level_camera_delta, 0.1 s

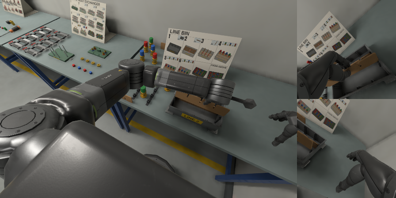R 492 450 160, 0 100 0, 46 0 89, 96, tips 15 -12 123, 21 106 124, 4 106 125, -13 107 122, -28 104 102. L 277 482 312, 0 100 2, -44 1 -90, 1, tips 15 -38 124, 24 -53 126, 7 -54 125, -10 -41 59, -22 -41 53. Base. Head 28 56. Camera 1475, 0 83 56, 100 0 0

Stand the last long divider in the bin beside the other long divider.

R500500500 L500512500504497500499t501495499i499503499m500502499r500500500l500500500 B500500500
